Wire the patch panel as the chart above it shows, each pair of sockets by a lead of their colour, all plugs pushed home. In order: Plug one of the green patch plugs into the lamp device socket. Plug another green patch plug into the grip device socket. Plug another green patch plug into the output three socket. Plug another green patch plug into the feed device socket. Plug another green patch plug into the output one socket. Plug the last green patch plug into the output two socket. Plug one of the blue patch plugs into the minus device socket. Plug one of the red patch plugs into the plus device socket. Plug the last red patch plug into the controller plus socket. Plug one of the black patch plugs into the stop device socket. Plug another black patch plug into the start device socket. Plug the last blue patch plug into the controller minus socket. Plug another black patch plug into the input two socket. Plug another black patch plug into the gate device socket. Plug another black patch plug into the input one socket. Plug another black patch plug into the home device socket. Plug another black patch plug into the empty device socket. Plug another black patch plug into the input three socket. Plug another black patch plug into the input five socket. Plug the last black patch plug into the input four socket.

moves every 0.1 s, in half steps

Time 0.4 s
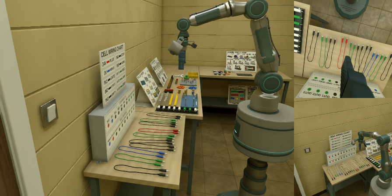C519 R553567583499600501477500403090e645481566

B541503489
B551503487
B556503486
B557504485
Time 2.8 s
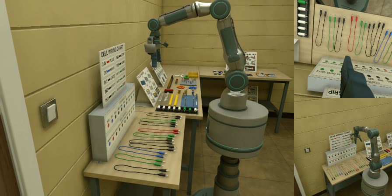C519 R515567601500600500470500405090e605481577

hold
hold
hold
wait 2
R516516503499484503500
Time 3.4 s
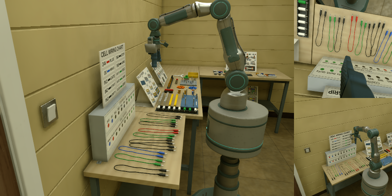C519 R515567601500600500470500405090e605481577

R530534509497468503500
R536534511495450504500
R530526508493438505460
R525524506492434505460
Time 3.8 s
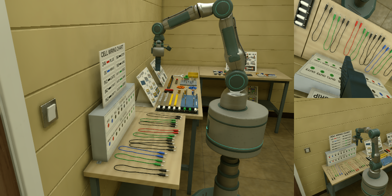C519 R520574603498600496504496400090e609480578

R524522505492432504460
R522520503490432502500
R524518505489432501460
R524518506491432500466
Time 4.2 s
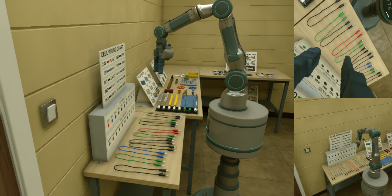C519 R525579604500599488552490415035e608481580

R525518505491432499500
R523518503492432497500
R521518504493432496500
R521516504491432494500
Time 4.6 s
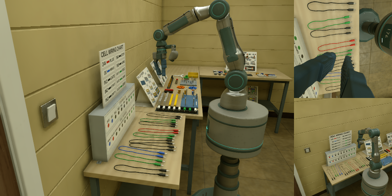C519 R529584605509598484586484452016e605482582

R522516506492434493500
R522516506495434493500
R522516504496432493500
R521516507495432493500
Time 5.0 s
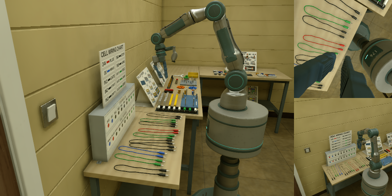C519 R534587606521597486598479500016e600484583

R522516509496432490500
R521518510499432490500
R523518509500432490500
R523520508502432490500
